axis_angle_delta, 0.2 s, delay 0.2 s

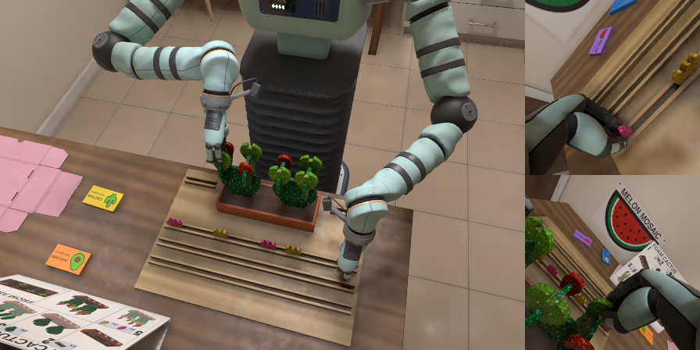R 422 -96 227, 2 -2 -100, 100 3 2, 5, tips 13 30 104, 17 47 105, 4 48 105. L 524 219 43, -26 0 -96, -96 -1 26, 6, tips 13 -29 104, 18 -48 105, 3 -49 105. Base. Camera 899 179 934, -53 -20 -83, -27 96 -6

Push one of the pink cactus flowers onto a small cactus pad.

right position: 0.0 0.0 -0.1; gripper: 0.1; thumb: 0.0 0.2 -0.1; index: 0.0 -0.2 -0.1; middle: 0.0 -0.1 -0.1
left position: 0.0 0.0 0.0; gripper: 0.0; thumb: 0.0 -0.3 -0.1; index: 0.0 0.3 -0.1; middle: 0.0 0.1 0.0
base: 0.0 0.0 0.0
